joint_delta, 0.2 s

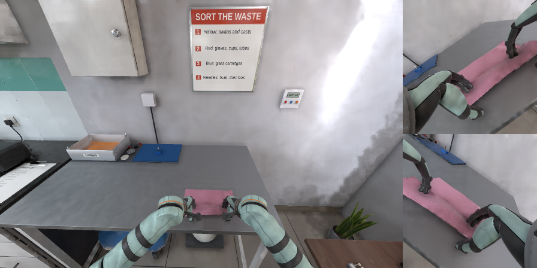R joints 18 18 -26 113 43 -96 72, 442 -93 21, -3 26 -96, 100 1 -3, 44, tips 12 11 105, 18 68 105, 3 68 105. L joints 24 19 -37 111 40 -98 85, 437 48 21, -3 -26 -97, -100 -1 3, 44, tips 12 -11 104, 18 -68 105, 3 -68 105. Torso joints 333. Base. Head 1 27. Camera 108 2 599, 87 2 -50, 2 -100 0

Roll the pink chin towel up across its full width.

R501499501495504499500501t500500500i500500500m500500500 L502499501493504501498501t500500500i500500500 B500500500 E501500
